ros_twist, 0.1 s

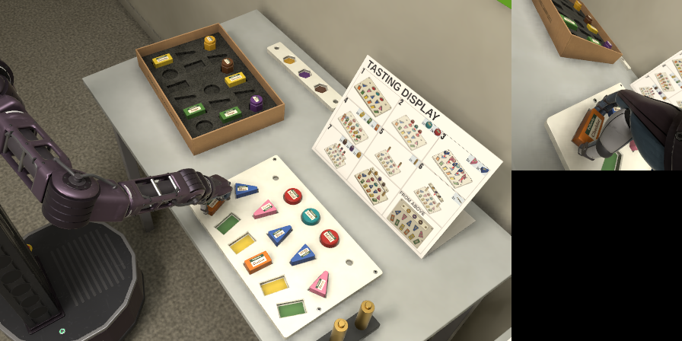R 422 -420 22, -1 -1 -100, 92 38 -1, 53, tips 13 6 104, 20 71 105, 5 71 105, -9 36 47, -18 35 43. Base. Camera 82 -1121 1119, 34 52 -78, 83 -55 0

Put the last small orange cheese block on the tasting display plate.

twist: {linear: {x: -0.001, y: 0.002, z: 0.008}, angular: {x: 0.00, y: 0.00, z: 0.00}}
gripper: {position: 0.039}
thumb: {thumb_x: -0.009, thumb_y: -0.138, thumb_z: 0.021}
index: {index_x: 0.007, index_y: 0.073, index_z: 0.007}
middle: {middle_x: 0.001, middle_y: 0.075, middle_z: 0.016}
ring: {ring_x: 0.000, ring_y: 0.000, ring_z: 0.000}
little: {little_x: 0.000, little_y: 0.000, little_z: 0.000}
cmd_vel: {linear: {x: 0.000, y: 0.000}, angular: {z: 0.00}}
